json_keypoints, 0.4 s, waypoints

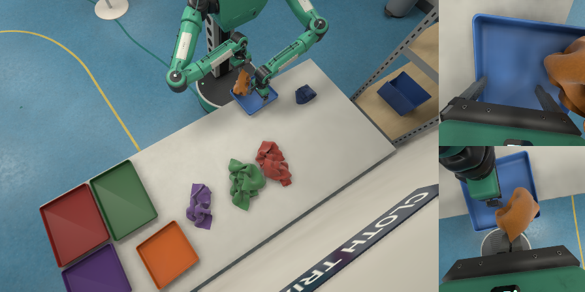R 385 -165 889, 26 0 -96, 0 -100 0, 2. L 520 -132 798, 2 0 -100, -100 0 -2, 108. Base. Camera 1061 -718 2015, -31 17 -94, 53 85 -1
{"right": {"points": [353.7, -165.0, 1004.6, 385.2, -154.3, 888.7, 385.2, -176.2, 888.8]}, "left": {"points": [517.5, -132.4, 917.6, 456.1, -132.5, 796.4, 583.7, -132.0, 798.9]}, "base": [0.0, 0.0, 0.000]}

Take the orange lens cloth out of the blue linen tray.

{"right": {"points": [359.2, -163.5, 1005.8, 390.2, -153.5, 889.9, 390.2, -173.8, 889.9]}, "left": {"points": [521.7, -131.0, 915.5, 460.4, -130.8, 794.2, 588.3, -130.6, 797.0]}, "base": [-3.1, -1.1, 0.000]}
